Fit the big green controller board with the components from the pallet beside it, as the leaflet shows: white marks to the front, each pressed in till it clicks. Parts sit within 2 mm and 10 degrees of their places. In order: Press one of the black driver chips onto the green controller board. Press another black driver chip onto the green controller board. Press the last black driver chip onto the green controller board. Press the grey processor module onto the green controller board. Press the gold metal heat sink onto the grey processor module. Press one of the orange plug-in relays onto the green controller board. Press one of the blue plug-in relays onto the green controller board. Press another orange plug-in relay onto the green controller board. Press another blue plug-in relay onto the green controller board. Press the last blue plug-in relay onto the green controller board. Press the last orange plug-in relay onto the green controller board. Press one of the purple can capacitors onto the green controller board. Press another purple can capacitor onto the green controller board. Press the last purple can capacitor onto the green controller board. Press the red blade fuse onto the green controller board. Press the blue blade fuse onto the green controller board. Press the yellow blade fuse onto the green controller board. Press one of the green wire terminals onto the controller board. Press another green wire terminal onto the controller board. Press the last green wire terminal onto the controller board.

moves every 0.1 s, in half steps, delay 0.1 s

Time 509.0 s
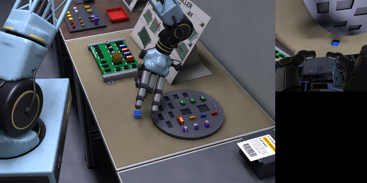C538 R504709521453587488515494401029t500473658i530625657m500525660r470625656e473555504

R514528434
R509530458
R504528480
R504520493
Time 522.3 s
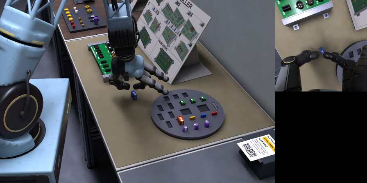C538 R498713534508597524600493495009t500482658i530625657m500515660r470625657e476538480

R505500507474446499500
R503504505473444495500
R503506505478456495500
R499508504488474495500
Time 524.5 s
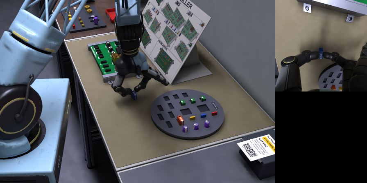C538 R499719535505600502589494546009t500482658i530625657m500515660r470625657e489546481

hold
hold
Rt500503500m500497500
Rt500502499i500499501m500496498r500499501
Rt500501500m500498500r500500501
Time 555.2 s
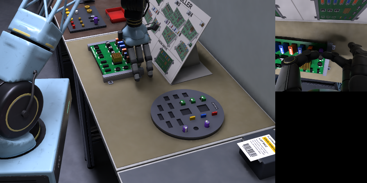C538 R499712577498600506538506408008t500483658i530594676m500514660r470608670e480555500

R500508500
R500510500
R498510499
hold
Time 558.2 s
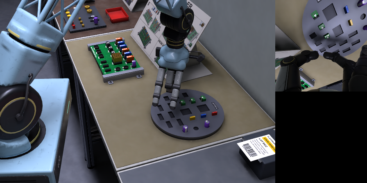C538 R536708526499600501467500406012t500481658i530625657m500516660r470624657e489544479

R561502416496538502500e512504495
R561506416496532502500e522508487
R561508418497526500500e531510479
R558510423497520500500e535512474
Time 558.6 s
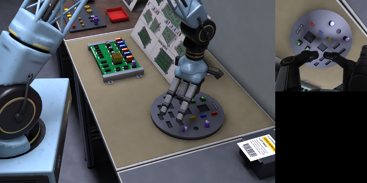C538 R549708508498600498441497419012t500481658i530625657m500516660r470624657e492545476

R548512434497512500500e534512476
R538516449500504500500e530512481
R524516468e523510488
R513516482
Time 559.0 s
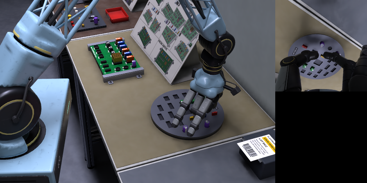C538 R560711493497600498433496425012t500481658i530625657m500516660r470624657e501548470

R505514491
R503510497
R500504500
hold
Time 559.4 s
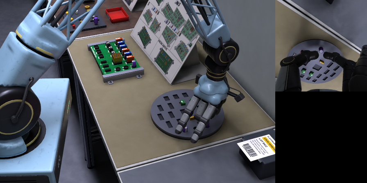C538 R561714491497600498434496425012t500481658i530625657m500516660r470624657e502549470

hold
R498500499
hold
hold
R500508500
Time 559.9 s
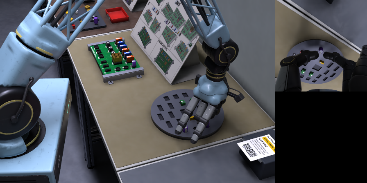C538 R561714491497600498434497425012t500481658i530625657m500516660r470624657e502549470

R500518497500502500500
R500518497
R498510499
R500504500
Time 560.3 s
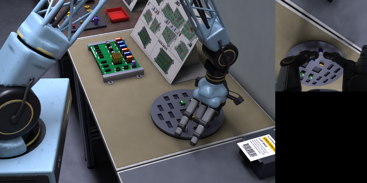C538 R561717491497600498433496426012t500481658i530625657m500516660r470624657e504551471

hold
hold
hold
Rt500502500m500499500
hold
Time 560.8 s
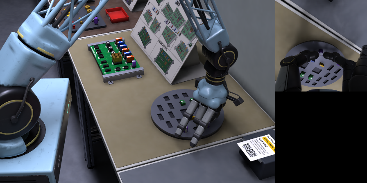C538 R561718491497600498433496426011t500481658i530625657m500516660r470624657e504551471

Rt500503498i500498502m500496498r500498501
Rt500501500i500500499m500499500r500500499
Rr500501499
Rt500503499i500498501m500495498r500499501
Rt500507496i500497502m500488494r500496504
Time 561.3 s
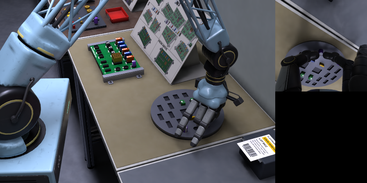C538 R561718491497600498433496426009t500483658i530621660m500515659r470624657e504551471

Rt500509495i500495504m500485492r500493506
R500498500i500494504m500486493r500492506
R500492500i500496503r500492506
R500486500t500509495i500497502m500488493r500492506
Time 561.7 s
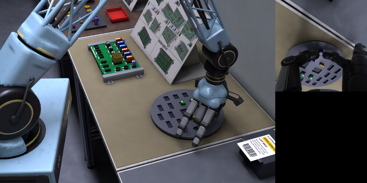C538 R561717491497600498433497426008t500483658i530610669m500514659r470617663e504551471

R498476499t500508496m500489494r500492505
R498470499r500492505
R498470499t500507496i500502499m500490495r500492505
R500476500r500492505
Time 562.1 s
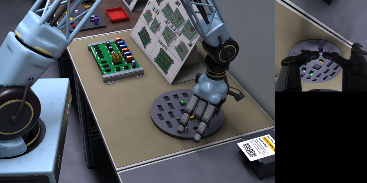C538 R561712491497600498433497426008t500483658i530606672m500514660r470607669e501548470

R500484500m500491495r500492505
R500490500t500506496r500492504
Rm500492496
hold
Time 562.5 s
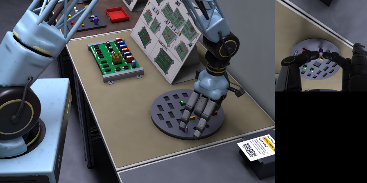C538 R561709491497600498433497426008t500483658i530608670m500514660r470598675e499546469

Rr500497501
hold
R499498502
R484490515
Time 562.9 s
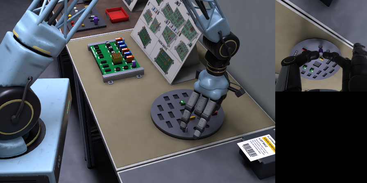C538 R561709491497600498433496426008t500483658i530608670m500514660r470594676e499546469

R467482532500496500500
R448484555498486499500
R433492569500474500500
R424496577500462500500e465488520
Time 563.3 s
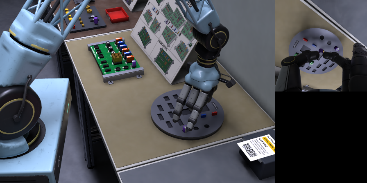C538 R553706500498600497439497421008t500483658i530608670m500514660r470594676e494544472

R423496579500454500500
R420498579502448501500
R420500579502442501500
R420498579502440501500
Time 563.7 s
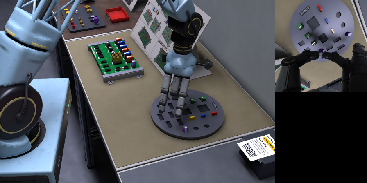C538 R536706517499600497471497404008t500483658i530608670m500514660r470594676e486541477

R420496579502438501500
R420498579502436501500
R421500577502436501500
R423500579502440501500
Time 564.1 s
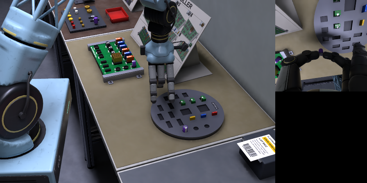C538 R519705534500600497518497402008t500483658i530608670m500514660r470594676e480541482

R424502580502442501500e486510525
R421502580502446501500e488512527
R420502579502452501500e484514531
R421504577502460501500
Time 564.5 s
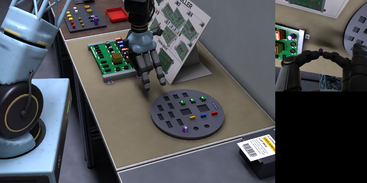C538 R502706552500600497558498418008t500483658i530608670m500514660r470594676e476543488

R425508576502468501500
R436512563502482501500
R448512553
R465512536
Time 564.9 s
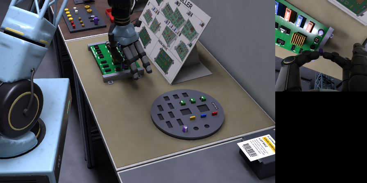C538 R487708567500600498573498431008t500483658i530608670m500514660r470594676e471547497

R481514523502500501500
R492512512
R496510505
hold
